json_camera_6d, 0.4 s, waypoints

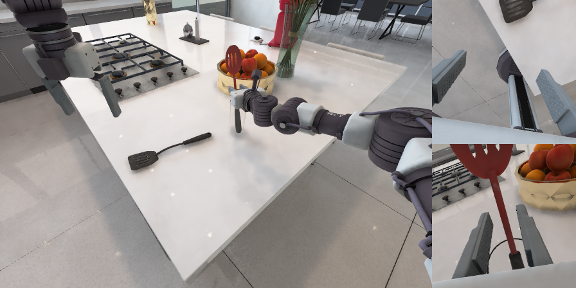R 73 -214 729, -30 -53 79, 95 -22 22, 34. L -289 -81 446, 0 72 70, 100 5 -5, 104. Head 4 44. Camera 533, 0 -72 -70
{"right": {"position": [0.073, -0.214, 0.729], "rotation": [-0.058, -0.822, -0.566, 0.951, -0.218, 0.220], "gripper": 0.034}, "left": {"position": [-0.289, -0.081, 0.446], "rotation": [0.068, -0.696, 0.715, 0.998, 0.047, -0.049], "gripper": 0.104}, "head": [0.069, 0.769]}

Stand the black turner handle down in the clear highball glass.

{"right": {"position": [0.073, -0.212, 0.727], "rotation": [-0.058, -0.823, -0.566, 0.951, -0.218, 0.219], "gripper": 0.044}, "left": {"position": [-0.289, -0.081, 0.446], "rotation": [0.068, -0.696, 0.714, 0.998, 0.047, -0.049], "gripper": 0.104}, "head": [0.069, 0.769]}
